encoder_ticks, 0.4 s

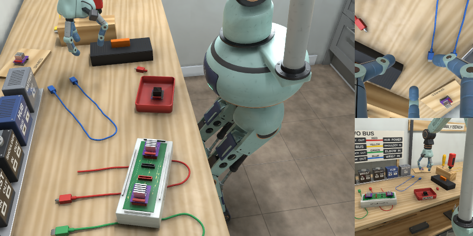R joints -1 16 111 0 45 1, 432 11 973, 0 0 -100, 100 1 0, 68, tips 0 -42 147, 36 21 146, -36 21 146. Torso joints 271. Base. Camera 333 843 1444, -14 -71 -69, -98 19 0
2031,2232,3307,2045,2563,2062,68,0,-42,147,36,21,146,-36,21,146,271,0,0,2048

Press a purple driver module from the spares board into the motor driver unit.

2103,2339,3118,2054,2644,1921,68,0,-42,146,37,21,146,-37,21,146,271,0,0,2048
